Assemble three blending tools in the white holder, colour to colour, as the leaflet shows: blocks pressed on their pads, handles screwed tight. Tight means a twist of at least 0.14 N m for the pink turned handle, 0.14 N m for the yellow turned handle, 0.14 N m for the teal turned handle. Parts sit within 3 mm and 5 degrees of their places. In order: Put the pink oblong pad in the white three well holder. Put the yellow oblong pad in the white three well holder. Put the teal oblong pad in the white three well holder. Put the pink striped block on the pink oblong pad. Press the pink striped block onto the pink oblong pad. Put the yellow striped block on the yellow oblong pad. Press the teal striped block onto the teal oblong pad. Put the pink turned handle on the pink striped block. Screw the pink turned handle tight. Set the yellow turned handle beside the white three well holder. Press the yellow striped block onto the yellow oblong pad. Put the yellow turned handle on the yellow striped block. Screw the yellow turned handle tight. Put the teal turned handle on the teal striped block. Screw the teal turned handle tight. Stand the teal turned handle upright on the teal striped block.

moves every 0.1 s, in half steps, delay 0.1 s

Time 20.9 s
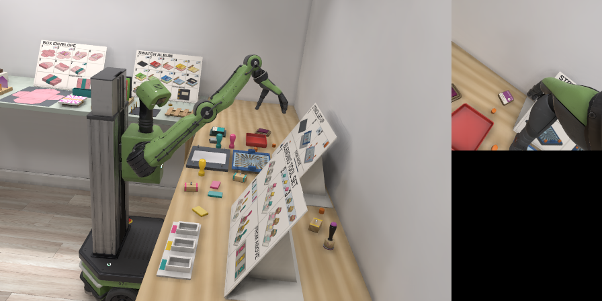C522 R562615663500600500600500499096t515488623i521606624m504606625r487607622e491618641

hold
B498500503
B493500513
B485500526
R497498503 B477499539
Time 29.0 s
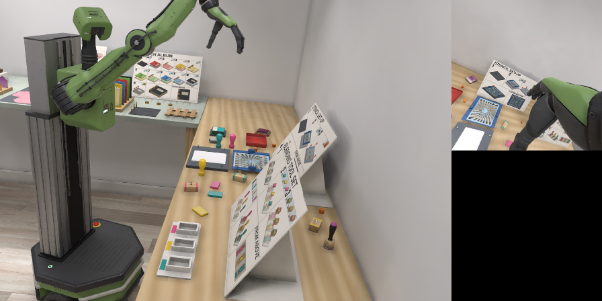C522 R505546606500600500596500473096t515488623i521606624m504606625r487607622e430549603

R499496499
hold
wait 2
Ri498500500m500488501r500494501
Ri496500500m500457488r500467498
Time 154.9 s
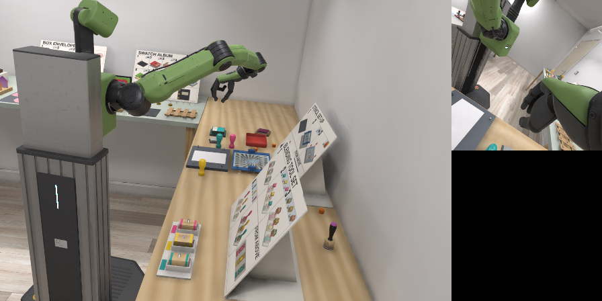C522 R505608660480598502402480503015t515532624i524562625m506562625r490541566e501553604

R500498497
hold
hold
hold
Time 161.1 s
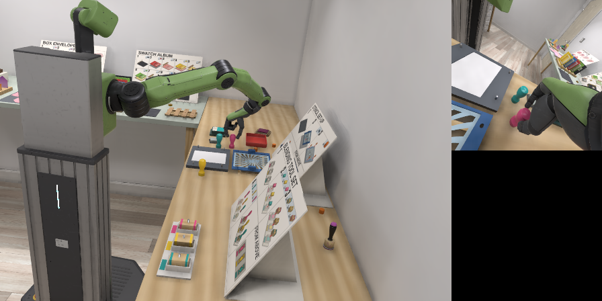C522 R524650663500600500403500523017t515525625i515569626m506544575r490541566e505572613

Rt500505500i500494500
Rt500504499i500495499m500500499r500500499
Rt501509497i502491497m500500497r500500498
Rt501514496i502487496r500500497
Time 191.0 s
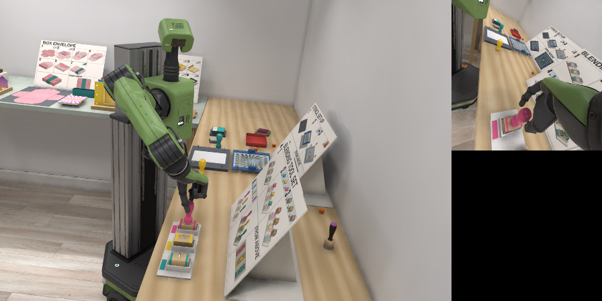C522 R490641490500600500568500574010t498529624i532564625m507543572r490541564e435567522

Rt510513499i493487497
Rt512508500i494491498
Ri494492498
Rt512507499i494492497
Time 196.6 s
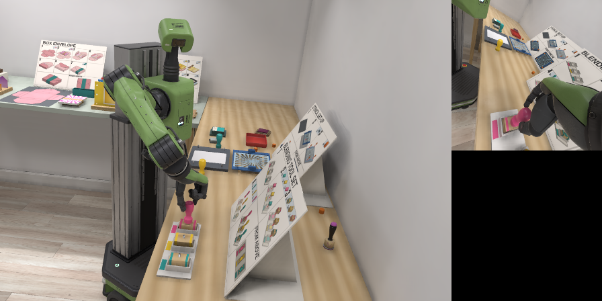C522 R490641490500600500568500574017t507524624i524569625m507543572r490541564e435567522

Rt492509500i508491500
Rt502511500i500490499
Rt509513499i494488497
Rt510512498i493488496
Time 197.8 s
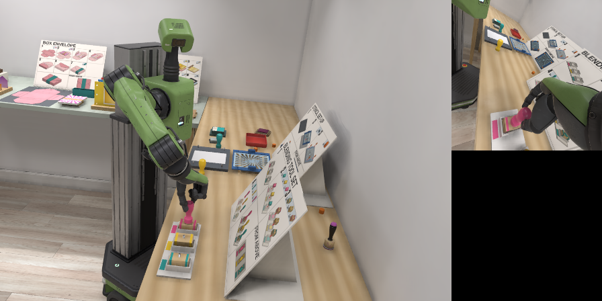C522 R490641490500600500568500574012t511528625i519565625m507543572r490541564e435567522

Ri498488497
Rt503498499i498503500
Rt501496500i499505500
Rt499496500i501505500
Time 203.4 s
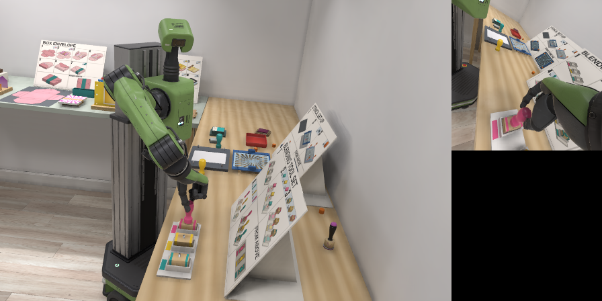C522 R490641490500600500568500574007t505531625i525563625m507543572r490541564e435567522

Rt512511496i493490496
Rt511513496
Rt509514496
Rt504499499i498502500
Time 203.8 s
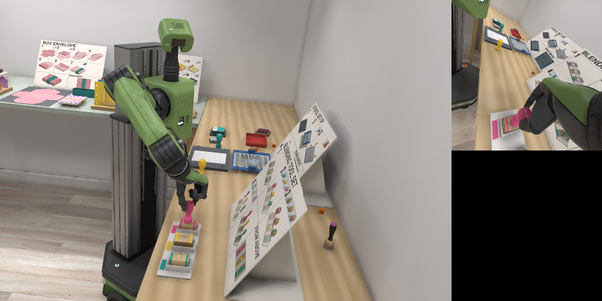C522 R490641490500600500568500574012t514527625i516565625m507543572r490541564e435567522

Rt502496499i498505500
Rt500496500i499505500
Rt494497500i505503500
Rt486502500i512498500
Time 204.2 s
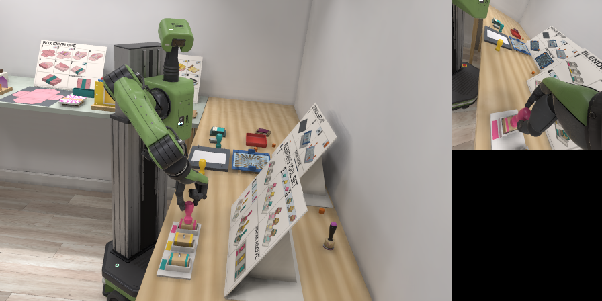C522 R490641490500600500568500574018t516524624i515570625m507543572r490541564e435567522

Rt482507500i516493500
Rt487509500i513491500
Rt496510500i505491499
Rt505512499i497489498
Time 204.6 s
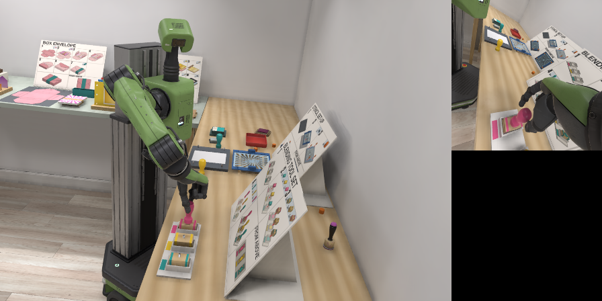C522 R490641490500600500568500574006t498531624i532562625m507543572r490541564e435567522

Rt510513499i493488497
Rt511508500
Ri494491497
Rt511507499i493492497
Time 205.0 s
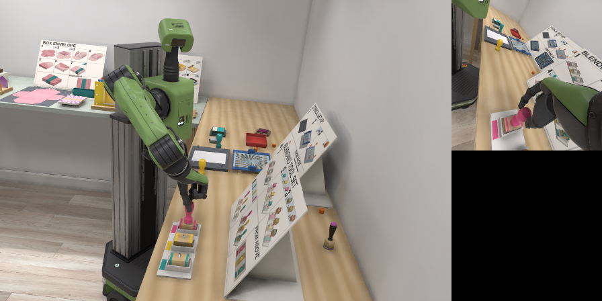C522 R490641490500600500568500574002t501534625i530559625m507543572r490541564e435567522

Rt512507498i493492496
Rt513508497i492492496
Rt514510497i493491496
Rt513511496i493491496
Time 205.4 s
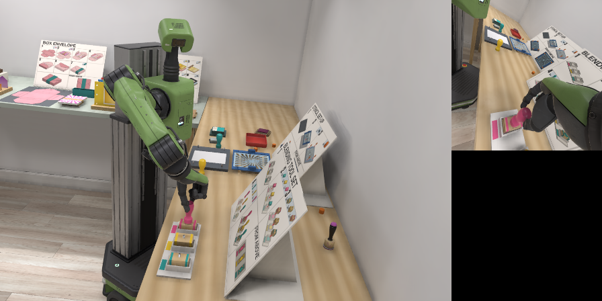C522 R490641490500600500568500574010t507529625i523564625m507543572r490541564e435567522

Rt512513496i494489496
Rt510514496i496489497
Rt504500499i497501500
Rt502497499i499504500
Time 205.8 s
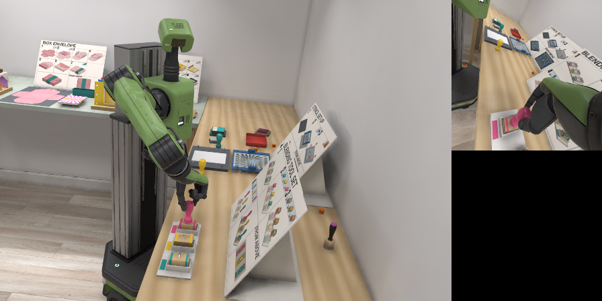C522 R490641490500600500568500574012t516527625i515566625m507543572r490541564e435567522

Rt501495500i499505500
Rt497497500i503503500
Rt490500500i510500500
Rt483505500i515495500
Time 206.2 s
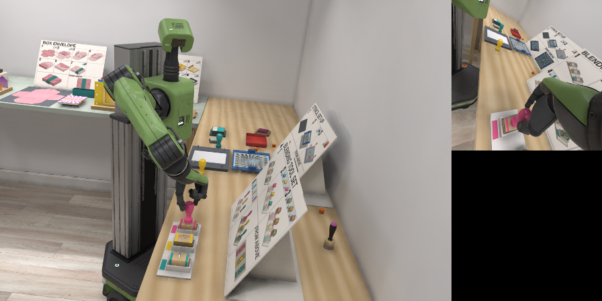C522 R490641490500600500568500574018t513523624i518570625m507543572r490541564e435567522

Rt483508500i515492500
Rt491509500i508491500
Rt502511500i500490499
Rt509513499i493488497
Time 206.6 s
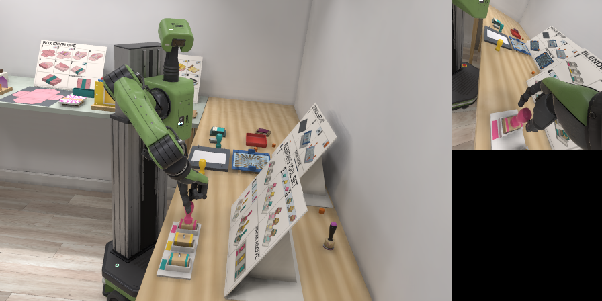C522 R490641490500600500568500574006t498531624i532562625m507543572r490541564e435567522

Rt510512498i493488496
Rt511507499i494491497
Ri494492497
Rt512506499i493492496
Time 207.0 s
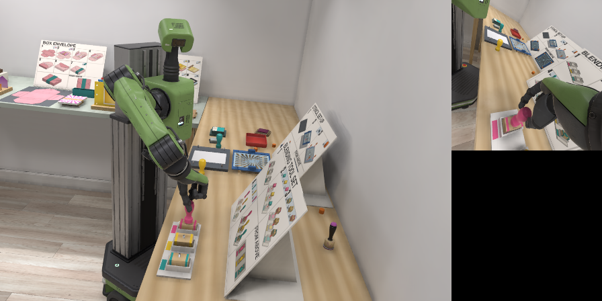C522 R490641490500600500568500574003t502533624i529560625m507543572r490541564e435567522

Rt513508498i493492496
Rt514509497i493491496
Rt514510496i493491496
Rt512512496i493489496
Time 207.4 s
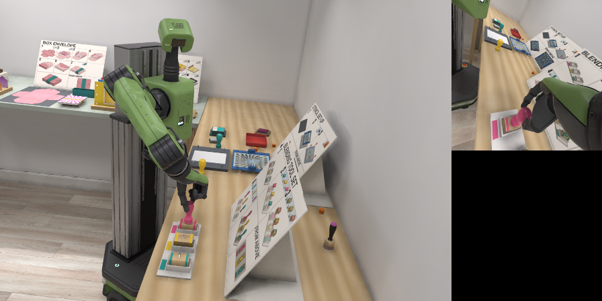C522 R490641490500600500568500574011t509528625i522564625m507543572r490541564e435567522

Rt510513496
Ri498488497
Rt502499500i498503500
Rt501496500i499505500
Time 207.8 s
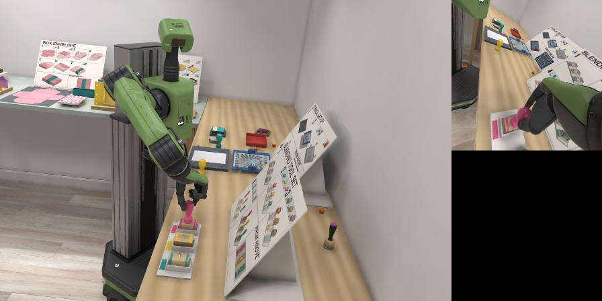C522 R490641490500600500568500574012t516527624i515566625m507543572r490541564e435567522

Rt498496500i500505500
Rt493498500i507502500
Rt485502500i513497500
Rt483507500i516493500
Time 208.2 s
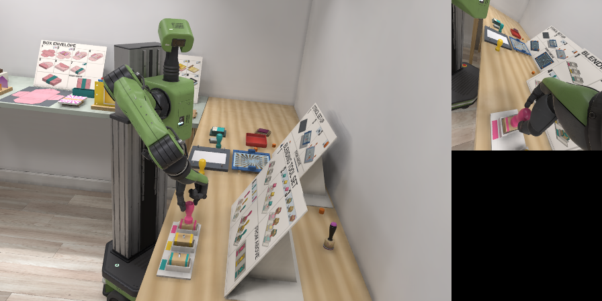C522 R490641490500600500568500574018t510524625i521570625m507543572r490541564e435567522

Rt488509500i512492500
Rt497510499i503491499
Rt506512499i495488498
Rt510513498i492487496
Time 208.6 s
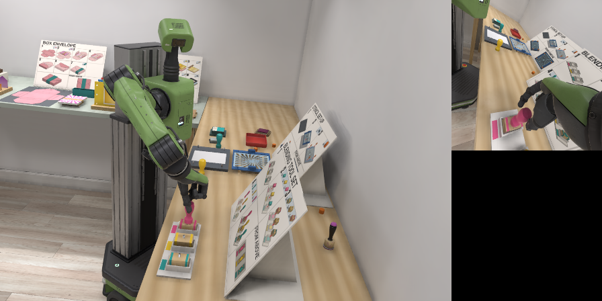C522 R490641490500600500568500574004t499533624i532561625m507543572r490541564e435567522

R500500500t511507500i494491498
Rt511507500
Rt512507499i494492497
Rt512507498i493492496
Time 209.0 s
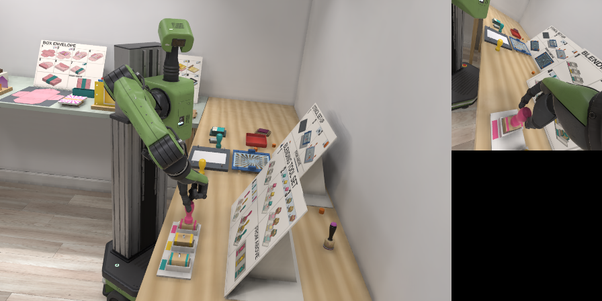C522 R490641490500600500568500574004t502533625i528561626m507543572r490541564e435567522

Rt513508497i492492495
Rt513510497i492491496
Rt513511496i493490496
Rt512513496i495489497
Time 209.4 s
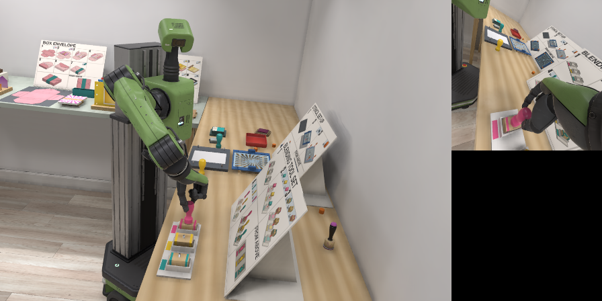C522 R490641490500600500568500574011t509528625i520564625m507543572r490541564e435567522

hold
Rt504500499i498502500
Rt502496500i499504500
Rt500496500i499505500
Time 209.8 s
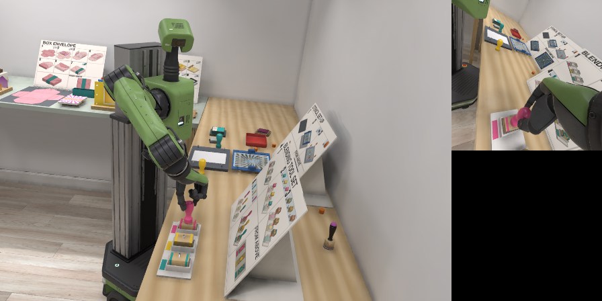C522 R490641490500600500568500574014t516527624i515567625m507543572r490541564e435567522

Rt495497500i504503500
Rt488501500i511499500
Rt483506500i516494500
Rt484508500i514492500
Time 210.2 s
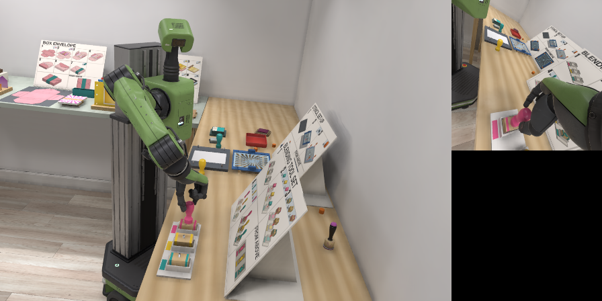C522 R490641490500600500568500574017t509524624i522570625m507543572r490541564e435567522

Rt493509499i506491499
Rt503511499i498489498
Rt510513499i493487497
Rt512508500
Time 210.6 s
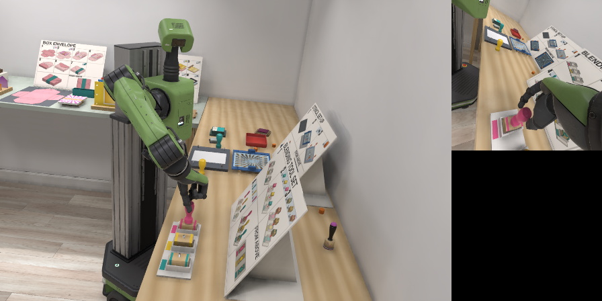C522 R490641490500600500568500574002t499534624i531559625m507543572r490541564e435567522

Ri494492497
Rt511507499i494492497
Rt512508498i493492496
Rt513508497i493492496
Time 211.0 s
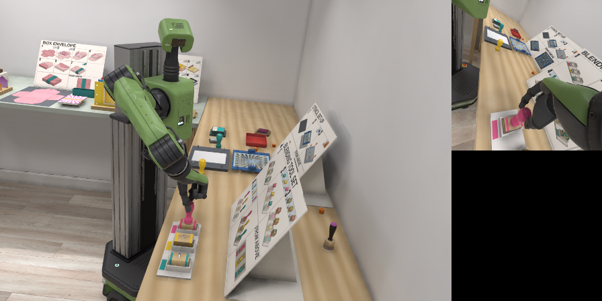C522 R490641490500600500568500574005t502532625i528561625m507543572r490541564e435567522

Rt513509497i492492496
Rt513511496i492491496
Rt512512496
Rt510514496i496488496
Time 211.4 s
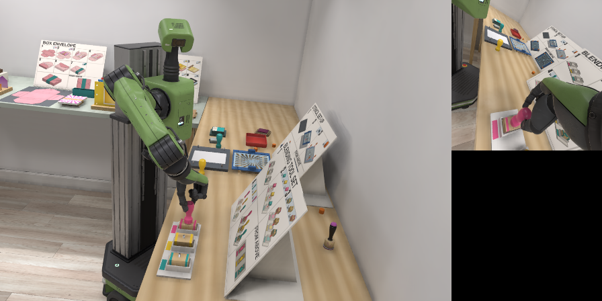C522 R490641490500600500568500574012t512527624i518565625m507543572r490541564e435567522

Rt505500500i497501500
Rt503498500i498503500
Rt502496500i499505500
Rt498497500i502503500
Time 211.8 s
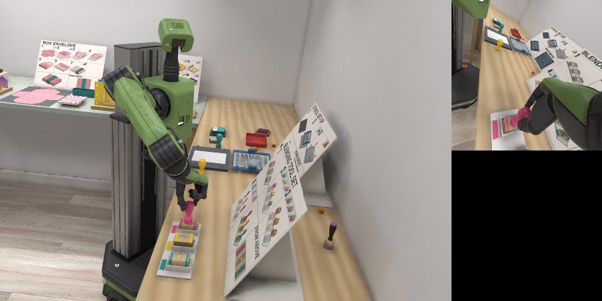C522 R490641490500600500568500574015t516526625i515568625m507543572r490541564e435567522

Rt490499500i508501500
Rt484504500i514496500
Rt483508500i516492500
Rt490509500i510492500
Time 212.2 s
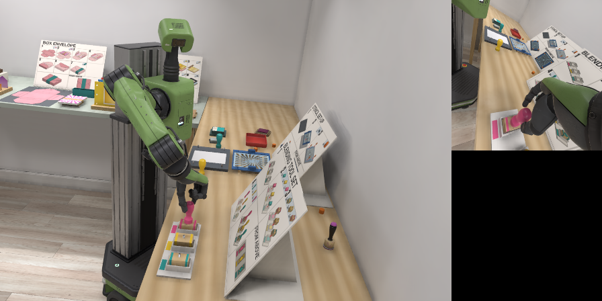C522 R490641490500600500568500574016t505525625i526568625m507543572r490541564e435567522

Rt500511499i502490499
Rt508513498i494488497
Rt510512498i492487496
Rt511507500i494491497
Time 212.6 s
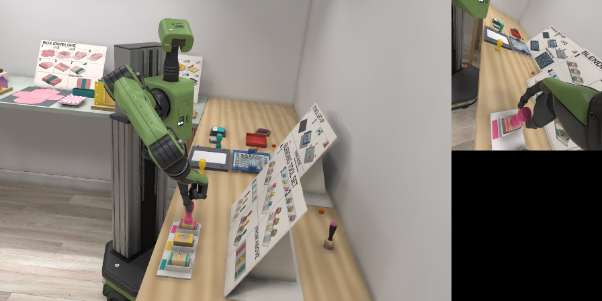C522 R490641490500600500568500574001t500535624i531560625m507543572r490541564e435567522

Rt511506500i494491497
Rt512507499i494492497
Rt512507498i492492496
Rt513509497i492492496
